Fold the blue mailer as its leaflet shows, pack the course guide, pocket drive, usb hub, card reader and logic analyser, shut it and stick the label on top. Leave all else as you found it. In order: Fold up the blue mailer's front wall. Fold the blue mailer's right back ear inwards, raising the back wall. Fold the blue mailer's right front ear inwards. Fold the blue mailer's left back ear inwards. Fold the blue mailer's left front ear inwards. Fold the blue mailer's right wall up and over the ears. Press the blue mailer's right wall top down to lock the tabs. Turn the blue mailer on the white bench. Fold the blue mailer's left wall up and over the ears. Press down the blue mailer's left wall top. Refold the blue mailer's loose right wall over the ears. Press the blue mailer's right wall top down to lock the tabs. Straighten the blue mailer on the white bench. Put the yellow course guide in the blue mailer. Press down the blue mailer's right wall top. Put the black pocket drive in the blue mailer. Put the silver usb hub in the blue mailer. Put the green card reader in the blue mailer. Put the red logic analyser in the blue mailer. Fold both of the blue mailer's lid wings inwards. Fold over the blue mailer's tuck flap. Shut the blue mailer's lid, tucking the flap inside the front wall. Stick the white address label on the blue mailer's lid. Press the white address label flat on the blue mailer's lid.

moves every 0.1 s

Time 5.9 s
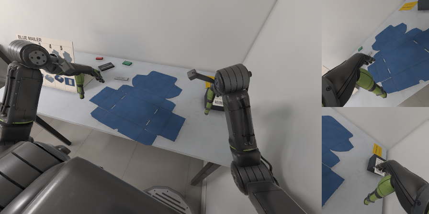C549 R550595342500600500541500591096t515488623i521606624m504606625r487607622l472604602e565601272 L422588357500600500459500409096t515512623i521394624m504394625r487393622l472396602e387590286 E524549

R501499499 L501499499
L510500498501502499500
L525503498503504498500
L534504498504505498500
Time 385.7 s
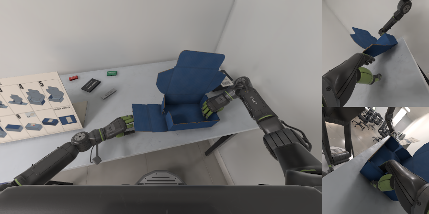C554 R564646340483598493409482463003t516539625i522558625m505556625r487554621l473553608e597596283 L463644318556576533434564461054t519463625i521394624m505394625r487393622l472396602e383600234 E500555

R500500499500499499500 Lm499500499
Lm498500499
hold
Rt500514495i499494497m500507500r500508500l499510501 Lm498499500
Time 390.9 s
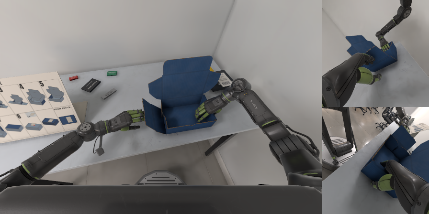C554 R564648340501600501405501470055t515539625i523609623m504610623r485609621l471605602e601597278 L470638322559576527431565468053t519463625i521391623m507398627r487393622l472396602e383599245 E500555

Rm499500501 Li500497499
Rm500498503 Li500503501
Rm501494505 L501498500i500508503
R501507498m501493505 L504493501500501501500i501508503
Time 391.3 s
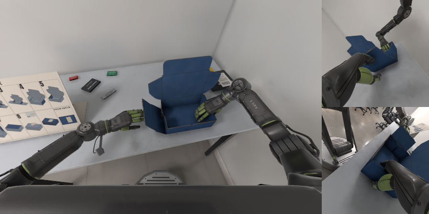C554 R564648340500600502405501470055t515539625i523609623m505609625r485609621l471605602e600597279 L471638322559576527431565468051t519463625i521397625m507398627r487393622l472396602e383599245 E500555

R501508497m502493505 L509486503500503502500i501508503
R501510497m502494504 L512481506499504503500i501500500
R501512497m502496502 L512481507499504503500i500495499
Rm501498500 L513483506499504503500i499494498
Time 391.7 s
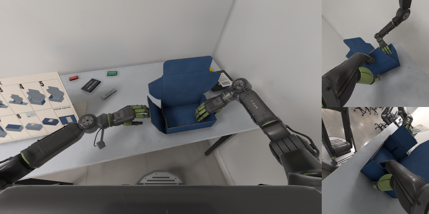C554 R564648341498600502405499470055t516539625i523609623m506608626r485609621l471605602e600597279 L475631324557579522426561471050t519463625i522398626m507398627r487393622l472396602e381595253 E500555

Rm500499499 L516485506499504503500i499493498e499488526
Rm499500498 L517486506499504503500i499490496
Rm499501499 L517486505499503504500i499487495
R501510497m499501500 L519488505498503504500
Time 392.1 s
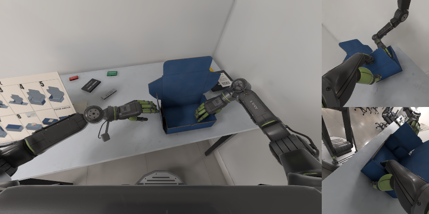C554 R564649341500600502405501470055t515540625i523609623m505610623r485609621l471605602e601598279 L482625327554582518422557474055t519463625i520388622m507398627r487393622l472396602e381591264 E500555

Rm499501501 L520489505498503504500i500498499
Rm499500503 L521492506499503505500i501506503
Rm499496504 L521493507499504506500i501506503
Rm499494504 L520496508498505507500
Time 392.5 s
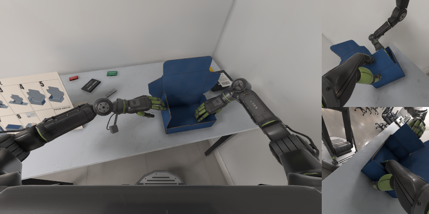C554 R564649341499600502405500470055t515540625i523609623m505610624r485609621l471605602e600597279 L491623329548587513416550478052t519463625i521394624m507398627r487393622l472396602e385589275 E500555

Rm500494504 L519500508498505508500i500502501
Rm500494504 L518506507498504509500
L517510505498503509500
Rm500496503 L511508503499502506500
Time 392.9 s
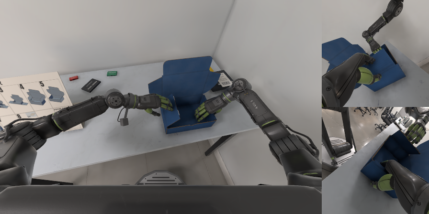C554 R564648341498600501405499470055t516539625i523609623m505609626r485609621l471605602e600598279 L497625332538592508410539482051t519463625i521395624m507398627r487393622l472396602e393589285 E500555

Rm500497501
Rm499498500
Rm499498499
Rm499498499
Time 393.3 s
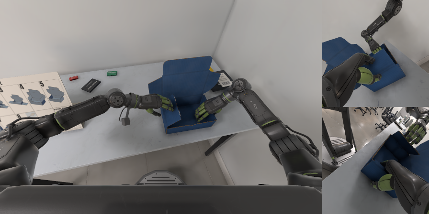C554 R564649341499600502405500470055t515539625i523609623m505610624r485609621l471605602e600598279 L498626332537592508409538482052t519463625i521395624m507398627r487393622l472396602e394589286 E500555

Rm499499500 L501500500
L502501500
Rm500498502 L504506501499501501500
Rm500497504 L505510501499501502500
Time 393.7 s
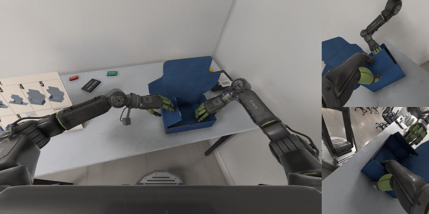C554 R564649341500600502405501470055t515539625i523609623m505610623r485609621l471605602e600597279 L499627332537593507409538482052t519463625i521395624m507397627r487393622l472396602e395589287 E500555

Rm500494504 L505512501
Rm500493505 L504513501500501501500
Rm500494504 L503512500500501501500
Rm500494504 L502512500
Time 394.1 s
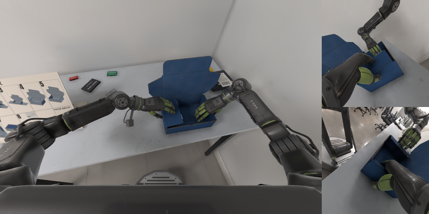C554 R564648341498600502405499470055t515539625i523609623m505609626r485609621l471605602e600598279 L500632332536593507408537483052t519463625i521395624m507396627r487393622l472396602e397591287 E500555

Rm500495502 L501513500
Rm500496501 L501514500
Rm499497500 L501513499
Rm499497499 L500512499
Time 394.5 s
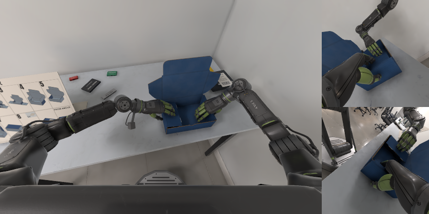C554 R564649341498600501405499470055t515539625i523609623m505609625r485609621l471605602e600598279 L501638332536593507409537483052t519463625i521395624m507397627r487393622l472396602e399594286 E500555

Rm499498499
hold
Rm499498501
Rm500498503
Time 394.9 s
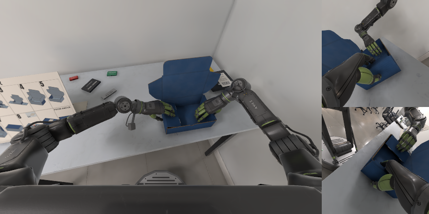C554 R564649341500600502405501470055t515540625i523609623m505610623r485609621l471605602e600598279 L500639332536593507409537483052t519463625i521395624m507396627r487393622l472396602e399594286 E500555

Rm500496504 L500502500
Rm500493505 L500503500499500503500
Rm500493505 L501504500499500506500
L502504500499500507500
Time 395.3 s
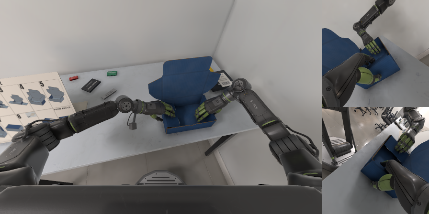C554 R564648341498600502405499470055t515539625i523609623m505609626r485609621l471605602e600598279 L500640333532595506407532483053t519463625i521395624m507396627r487393622l472396602e400594287 E500555

L502505500499500507500e505494510
Rm500495502 L501504500498500507500
Rm500496500 L500504500498500507500
Rm499497499 L500504500499500506500
